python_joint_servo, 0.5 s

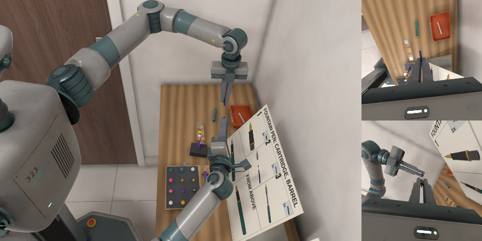R joints 41 -11 -51 78 90 -40 -164, 542 390 226, -3 100 0, 28 1 -96, 9. L joints 107 74 -105 102 -86 91 -54, 531 525 224, 0 0 -100, 99 16 0, 6. Torso joints 727. Base. Camera 513 -307 978, -13 66 -74, 98 20 1
right.servo_j([0.710, -0.184, -0.893, 1.357, 1.579, -0.690, -2.857])
right.gripper.move(0.009)
left.servo_j([1.869, 1.299, -1.824, 1.777, -1.492, 1.588, -0.943])
left.gripper.move(0.006)
torso.move(0.727)
base.move(0.000, 0.000, 0.000)

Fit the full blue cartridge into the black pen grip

right.servo_j([0.710, -0.185, -0.893, 1.357, 1.579, -0.689, -2.856])
right.gripper.move(0.000)
left.servo_j([1.881, 1.227, -1.826, 1.850, -1.464, 1.579, -0.932])
left.gripper.move(0.000)
torso.move(0.726)
